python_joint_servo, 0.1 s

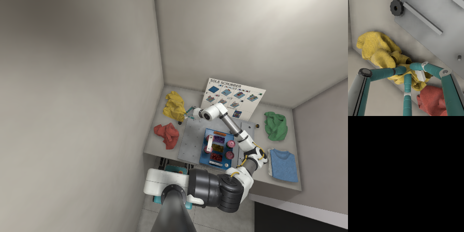R joints 39 42 -49 106 -117 65 47, 525 -14 879, 29 51 -81, -95 9 -28, 7, tips 0 -6 199, 14 8 203, -4 7 197. Torso joints 399. Base. Camera 48 2 1901, 40 7 -92, 16 -99 0
arm.servo_j([0.682, 0.733, -0.849, 1.854, -2.034, 1.141, 0.818])
arm.gripper.move(0.007)
arm.move_thumb(0.000, -0.006, 0.199)
arm.move_index(0.014, 0.008, 0.203)
arm.move_middle(-0.004, 0.007, 0.197)
torso.move(0.399)
base.move(0.000, 0.000, 0.000)

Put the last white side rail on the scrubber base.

arm.servo_j([0.675, 0.772, -0.847, 1.923, -2.078, 1.198, 0.927])
arm.gripper.move(0.000)
arm.move_thumb(0.000, 0.000, 0.197)
arm.move_index(0.011, 0.008, 0.202)
arm.move_middle(0.003, -0.001, 0.194)
